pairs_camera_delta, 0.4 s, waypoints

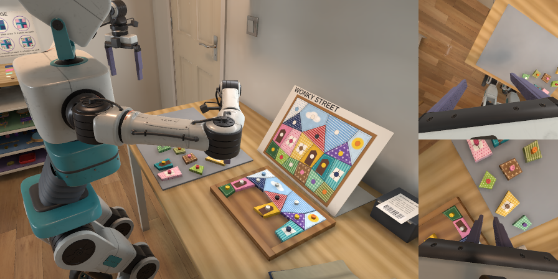R 67 64 1057, 0 86 51, 16 -50 85, 30. L -355 -279 1246, 0 85 52, 92 21 -34, 128. Base. Camera 1451, 0 -86 -52

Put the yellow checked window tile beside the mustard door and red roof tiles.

R: position x=-30 y=-27 z=+55 rotation rx=+0.5 ry=+18.2 rz=+10.9 | L: position x=+0 y=+0 z=+0 | base forward=+0 left=+0 turn_left=+0.0
